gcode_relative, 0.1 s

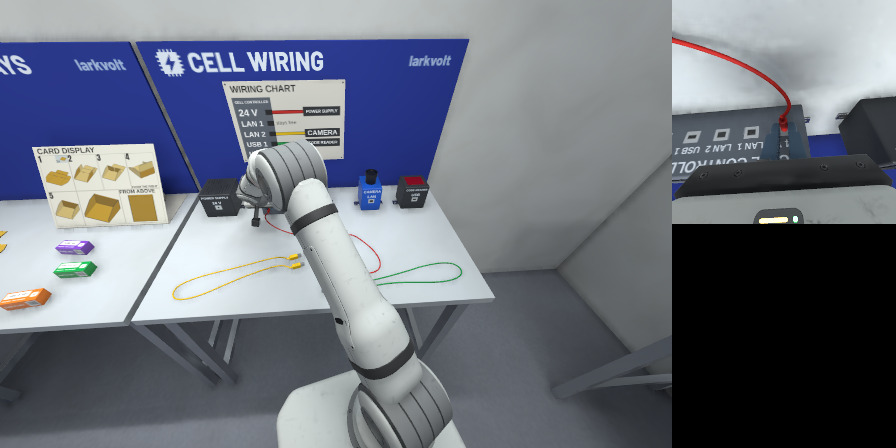R 783 170 66, 60 -13 -79, 21 98 0, 11. Base. Head -16 43. Camera 4 127 654, 70 -21 -68, -28 -96 0

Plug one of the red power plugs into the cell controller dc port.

G91 G1 X1.9 Y-0.6 Z-0.1 A-0.1 B-0.2 C0.0 S0.0
